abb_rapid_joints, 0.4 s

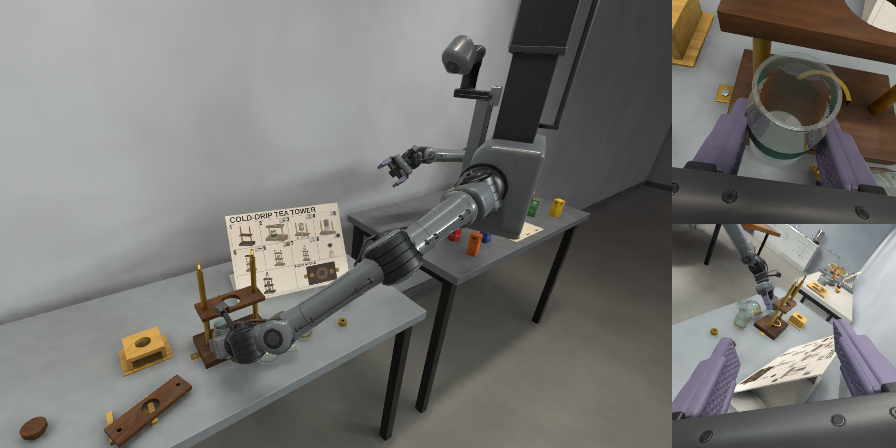R joints 53 70 -59 131 -17 25 -146, 398 -60 375, 8 99 -9, 76 0 65, 81. L joints 61 75 -108 47 13 46 -94, 522 692 75, 73 -33 -60, -41 -91 0, 57. Torso joints 322. Base. Camera -48 1167 757, 43 -80 -42, -87 -50 5
T_ROB_R: MoveAbsJ [53.5,69.5,-59.2,130.8,-16.5,25.0,-146.1], vmax, fine, tool0;
T_ROB_R: g_MoveTo 81.0;
T_ROB_L: MoveAbsJ [60.8,74.5,-108.5,47.0,12.8,46.1,-93.8], vmax, fine, tool0;
T_ROB_L: g_MoveTo 56.6;
Set_torso [322.1];
Set_base [0.0,0.0,0.0];

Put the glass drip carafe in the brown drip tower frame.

T_ROB_R: MoveAbsJ [53.5,69.5,-59.2,130.7,-16.5,25.1,-146.1], vmax, fine, tool0;
T_ROB_L: MoveAbsJ [64.3,76.5,-110.6,55.5,9.8,40.4,-96.7], vmax, fine, tool0;
T_ROB_L: g_MoveTo 46.9;
Set_base [-0.1,0.0,0.0];
